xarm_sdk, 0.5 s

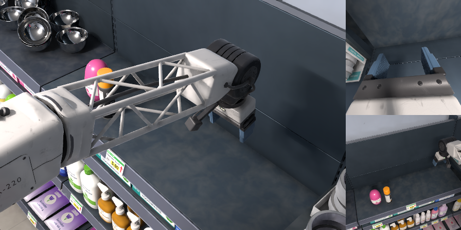R 665 52 243, 23 4 -97, -7 100 3, 76. Camera 43 -407 956, 51 54 -67, 74 -68 2
arm.set_servo_cartesian([665.0, 51.6, 243.1, 178.4, 13.6, -176.6])
arm.set_gripper_position(687)

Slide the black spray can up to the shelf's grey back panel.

arm.set_servo_cartesian([623.6, 168.9, 209.8, 176.8, 28.3, -172.7])
